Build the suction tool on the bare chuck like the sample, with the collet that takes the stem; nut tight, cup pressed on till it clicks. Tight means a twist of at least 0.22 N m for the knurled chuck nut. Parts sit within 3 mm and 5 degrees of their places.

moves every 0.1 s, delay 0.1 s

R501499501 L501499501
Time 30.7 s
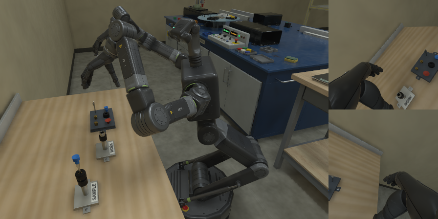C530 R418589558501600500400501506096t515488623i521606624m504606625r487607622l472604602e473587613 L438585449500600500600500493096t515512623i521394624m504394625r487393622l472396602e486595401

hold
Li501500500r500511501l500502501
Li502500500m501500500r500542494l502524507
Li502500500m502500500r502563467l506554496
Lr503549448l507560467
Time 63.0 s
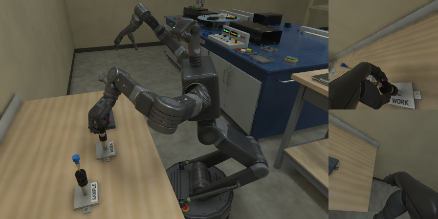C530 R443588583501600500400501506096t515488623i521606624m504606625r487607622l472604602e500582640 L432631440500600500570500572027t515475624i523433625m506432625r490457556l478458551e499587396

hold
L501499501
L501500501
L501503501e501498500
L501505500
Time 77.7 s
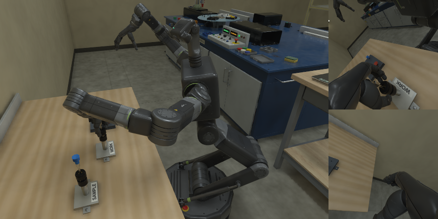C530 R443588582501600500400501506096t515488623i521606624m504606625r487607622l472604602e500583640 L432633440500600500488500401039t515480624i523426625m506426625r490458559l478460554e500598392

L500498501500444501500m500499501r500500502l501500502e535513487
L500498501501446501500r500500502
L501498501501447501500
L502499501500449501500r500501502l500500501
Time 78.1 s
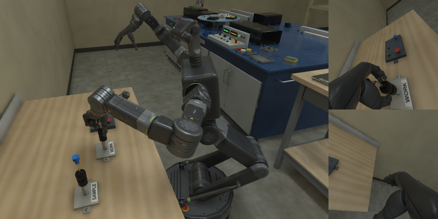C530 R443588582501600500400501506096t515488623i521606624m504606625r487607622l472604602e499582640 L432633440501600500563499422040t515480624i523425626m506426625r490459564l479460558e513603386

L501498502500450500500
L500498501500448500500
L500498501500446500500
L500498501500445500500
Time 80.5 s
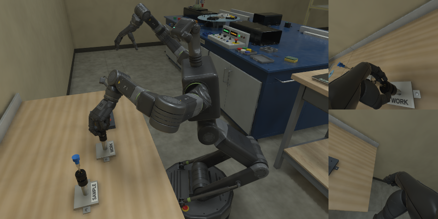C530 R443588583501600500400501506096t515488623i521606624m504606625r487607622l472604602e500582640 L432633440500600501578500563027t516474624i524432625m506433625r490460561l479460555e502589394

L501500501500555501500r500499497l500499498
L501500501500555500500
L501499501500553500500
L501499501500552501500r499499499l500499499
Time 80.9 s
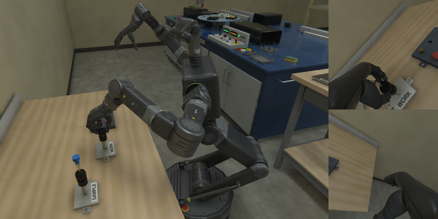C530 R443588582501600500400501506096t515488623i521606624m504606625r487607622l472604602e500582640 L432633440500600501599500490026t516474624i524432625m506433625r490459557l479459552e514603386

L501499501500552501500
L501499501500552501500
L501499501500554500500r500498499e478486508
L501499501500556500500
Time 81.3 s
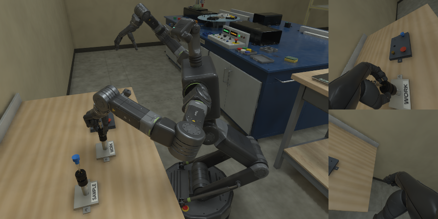C530 R443588582501600500400501506096t515488623i521606624m504606625r487607622l472604602e500582640 L432633440500600500567500426026t516474624i524432625m506433625r490458557l478458551e513604386

L501499501500557501500
L501499501500558501500e458484521
L502499501500558500500
L502499501500554500500t499491498i499504499m500504499
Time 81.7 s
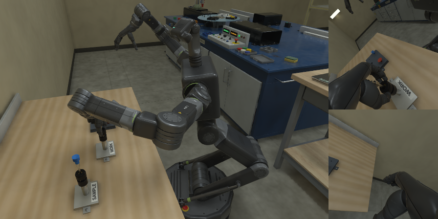C530 R443588582501600500400501507096t515488623i521606624m504606625r487607622l472604602e500582640 L432633440500600501504501400026t516474624i524432625m506433625r490457556l478458551e499598393

L502499501500534500500t500497500i500501500m500501500e474492518
Lt500501500i500499500m500499500
Li500498500m500498500
Lt500501500i500498500m500498500
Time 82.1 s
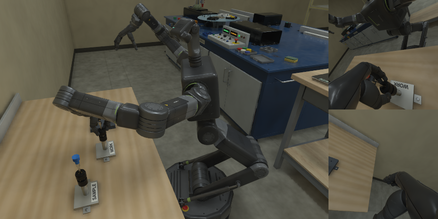C530 R443588583501600500400501506096t515488623i521606624m504606625r487607622l472604602e500582640 L432633440500600501447501415029t515475624i524431625m506432625r490457556l478458551e488594400

Lt501501500i500497500m500497500
L500499501t501503500i500496500m500496500
Lt501503500
Lt500502500r500501502l500501501
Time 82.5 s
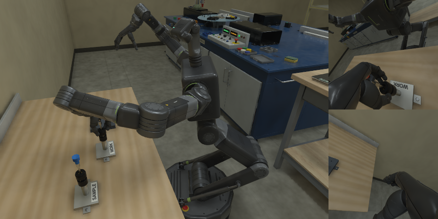C530 R443588582501600500400501506096t515488623i521606624m504606625r487607622l472604602e500582640 L432634440500600501447501415034t516478624i524428625m506429625r490457556l478458551e488594400

L501499500500497500500t499501500m500499500r500500504l501503503
L501499500500478500500t499501500m500499500r500501504l500502505
L501499500500456500500l500501503
L502498499500444500500r500503504l500500502
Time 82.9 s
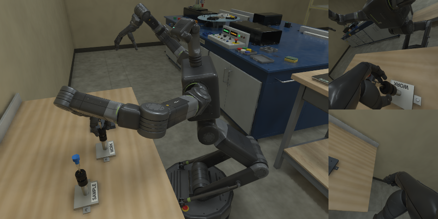C530 R443588583501600500400501506096t515488623i521606624m504606625r487607622l472604602e500582640 L432634440500600500456501410038t515480624i524426625m506426625r490458560l479461554e490595398

L502497500500442501500r500502504l501500502e545512477
L501498501500443501500r500501505
L501498502501444501500r500500502l501500502
L501499501501446500500r500500502l500500502
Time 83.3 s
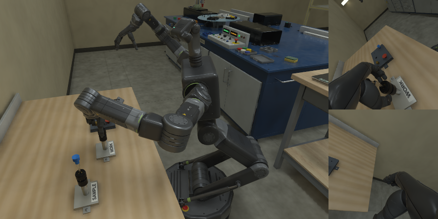C530 R443588582501600500400501506096t515488623i521606624m504606625r487607622l472604602e500582640 L432634440500600500534499406039t515480624i524426625m506426625r490460564l479461557e507600389

L501498501501447500500
L501498501500447501500l500500501
L501498501500447501500
L501498501500447500500
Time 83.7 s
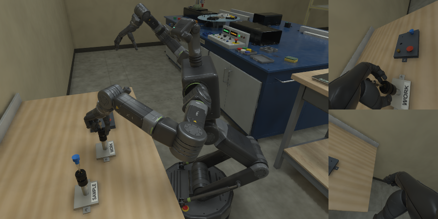C530 R443588582501600500400501506096t515488623i521606624m504606625r487607622l472604602e500582640 L432634440500600500589500454039t515480624i524426625m506426625r490460566l479461559e515605386

L500498502500446500500
L500499502500445500500e471470514
L500499501500443500500
L500498500499443499500e460460527
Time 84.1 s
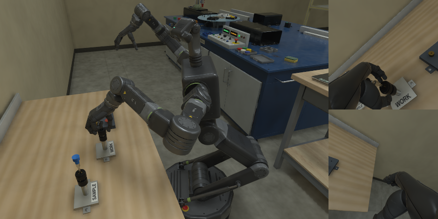C530 R443588582501600500400501506096t515488623i521606624m504606625r487607622l472604602e500582640 L432634440500600501596500529039t515480624i524426625m506426625r490460566l479461559e509599389

L501499500499442499500
L501499500499442499500e459468535
L502500501500442498500t500495500i499502500m500502500r500500499e463471537
L502498500500452499500t500499500i500502500m500501500e473476532
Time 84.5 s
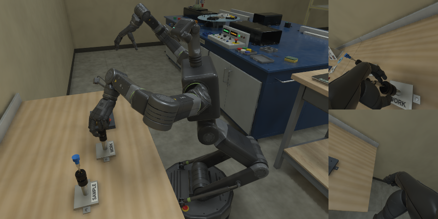C530 R443588583501600500400501506096t515488623i521606624m504606625r487607622l472604602e499582640 L432634440498600501545500589039t515480624i524426625m506426625r490460566l479461559e493585400

L502498500499473499500t500498500i500501500
Lt500494499i500504500m500503500r500500499l500500499
Lt500499500i500501500m501500500r500500501l500500501
Lt500496500i500502500m500502500r500499500l501500500
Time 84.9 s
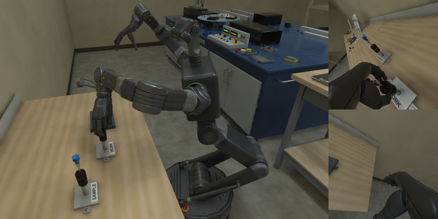C530 R443588583501600500400501506096t515488623i521606624m504606625r487607622l472604602e500582640 L432633440499600500503500600033t515476624i524429625m506428625r490460565l479461559e486579408

Lt500492498i500504499m500504499r500500497l501499498
L501500500t501488497i499506498m500506498r500500497
Li499505499m500504499r500500497l501500497
L501499500500501500500t501489498i499506499m500504499r500500497l500500498
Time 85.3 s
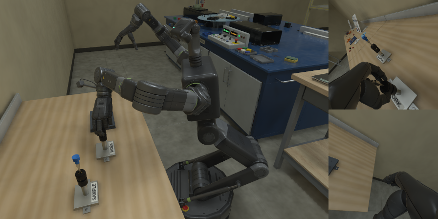C530 R443588583501600500400501506096t515488623i521606624m504606625r487607622l472604602e500582640 L432633440500600500503500600028t515474624i524431625m506431624r490460564l479460557e486579409

L501499499500504500500l500500498
L501500499500515500500r500500497l500500498
L501500499501534500500l500499498e520508481
L501500500501550501500r500499497l500499498
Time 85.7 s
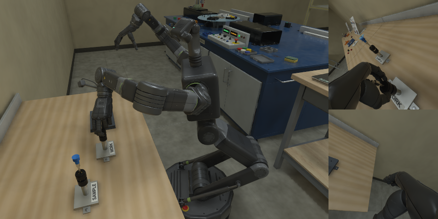C530 R443588583501600500400501506096t515488623i521606624m504606625r487607622l472604602e500582640 L432633440500600500512500599027t516474624i523431625m506432624r490460560l479460555e487579407

L501500499500556501500
L501500500500556501500r500499498l500499498
L500500500500556500500
L500500500500556500500
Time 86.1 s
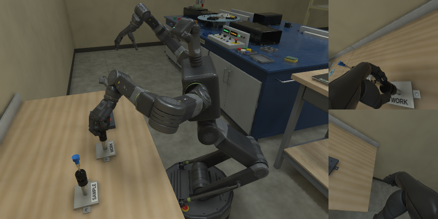C530 R443588583501600500400501506096t515488623i521606624m504606625r487607622l472604602e500583640 L432633440500600501569500572027t516474624i523431625m506432624r490459558l479459552e501589394

L501500500500556501500t500489497r499499499
L501500500500555501500
L500500501501553501500
L500500501501552500500
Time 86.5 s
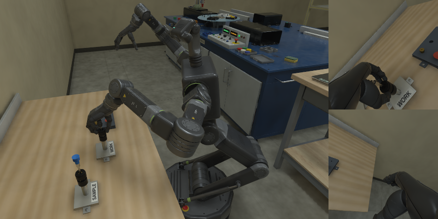C530 R443588582501600500400501506096t515488623i521606624m504606625r487607622l472604602e499583640 L432634440500600500600500492027t516473624i523431625m506432624r490458556l478459551e514603386

L500500501501552500500
L500499501500552500500e488492504
L501499501500553500500
L501499501500556500500
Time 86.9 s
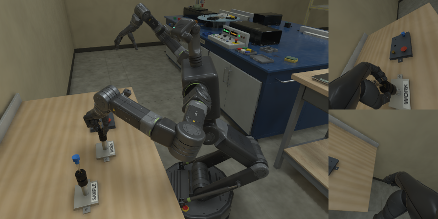C530 R443588582501600500400501506096t515488623i521606624m504606625r487607622l472604602e500582640 L432634440500600500569500427027t515473624i523431625m506432624r490458556l478459551e513605386

L501500501500557500500e463483516
L501499501500558500500
L501499501500557500500
L501499502500555500500t500491498i500505499m500503499r500499499e458488527
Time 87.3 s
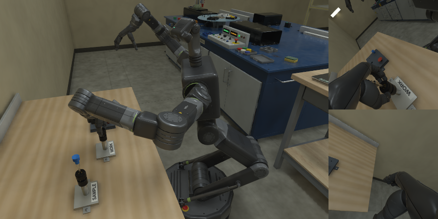C530 R443588582501600500400501506096t515488623i521606624m504606625r487607622l472604602e500582640 L432634440500600500506500400027t515473624i523431625m506432624r490458556l478459551e499598392

L502499502500537500500t500497500i500502500m500501500r500499500
L502499501t500501500i500499500m500499500r500501500
Li500498500m500498500r500501500
Lt500501500i500497500m500497500
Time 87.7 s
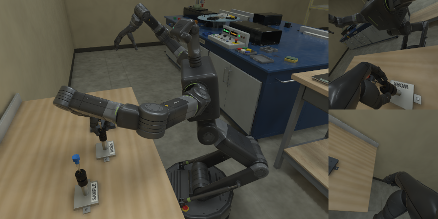C530 R443588583501600500400501506096t515488623i521606624m504606625r487607622l472604602e499583640 L432634440500600501447501415028t515475624i524432625m506432624r490458556l478459551e488595400

Lt500501500i500497500m500497500
Lt500502500i500497500m500497500
Lt500502500m500499500
L501498501500490500500t500502500r500500501
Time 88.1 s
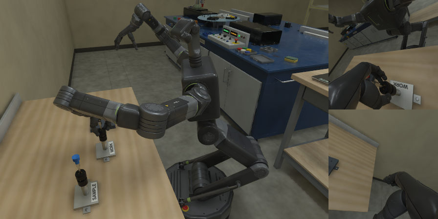C530 R443588582501600500400501506096t515488623i521606624m504606625r487607622l472604602e500583640 L432634440500600500447501415034t515477624i524428625m506428624r490459556l478459551e488595400

L501498500500469500500t500502500m500499500r500501504l501502503
L501499499500451500500t500502500i500499500m500499501l501502505e539509476
L502499499500443500500m500498501r500501506
L502498500500443501500
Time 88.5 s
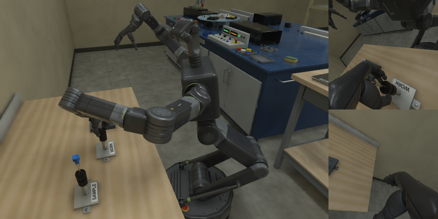C530 R443588583501600500400501506096t515488623i521606624m504606625r487607622l472604602e500582640 L432634440501600500482500402038t515479624i524427625m506427625r490460560l479460554e496597394

L501499501501443501500t500501500r500500504l500500502
L500498502501445501500r500500502
L500498502501446500500r500500502l500500502
L501498502500447500500l500500502
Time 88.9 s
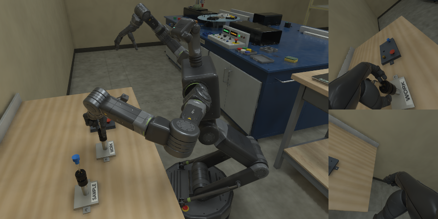C530 R443588582501600500400501507096t515488623i521606624m504606625r487607622l472604602e500582640 L432634439500600500557500418040t515480624i524426625m506426625r490460565l479461557e511604387

L501498501500448500500e508499499
L501498501500450501500
L501498501500448501500
L501499501500446500500e478476510
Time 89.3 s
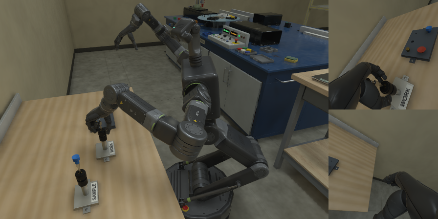C530 R443588582501600500400501506096t515488623i521606624m504606625r487607622l472604602e499582640 L432634440500600501595500469040t515480624i524426625m506426625r490460566l478461559e515604386

L500499501500444499500
L500499501500443499500e463460523
L501500501500443499500
L501499500499442499500t500499500i500501500m500501500
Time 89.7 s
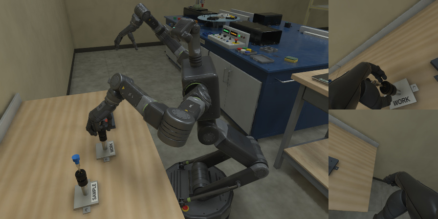C530 R443588582501600500400501506096t515488623i521606624m504606625r487607622l472604602e499582640 L432634440500600502585500552040t515480624i524426625m506426625r490460566l478461559e504593392

L501499500499441499500t500498500e458473535
L501499501499442499500t501490499i499504500m500505499r500500499l501500499e464472537
L502499501499459499500t500498500i500503500m500503500r500500501l501500501e478478528
L502498500499480499500t501493499i500504499m500504499r500500499l501500500
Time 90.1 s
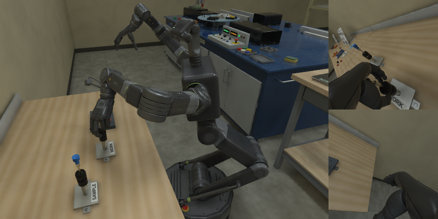C530 R443588583501600500400501506096t515488623i521606624m504606625r487607622l472604602e500582640 L432634440499600501520500598035t515477624i524428625m506428625r490460566l479461559e489581405

L502499499500495499500t500502500i501500500m500500501r500499500
hold
Li500505501m500505501r500500501l500500501
Li500511500m500512499
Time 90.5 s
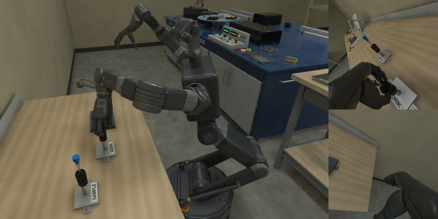C530 R443588583501600500400501506096t515488623i521606624m504606625r487607622l472604602e500583640 L432634440499600500503500600032t515477624i524430625m506429626r490459566l479461559e486578409

Lt500499500i500507500m500506499
Lt501488498i499504498m500504497r500500498l500500499
Lt502476494i498507496m499508495r500500497l500500497
Lt503471491i498511496m499511495r500500497
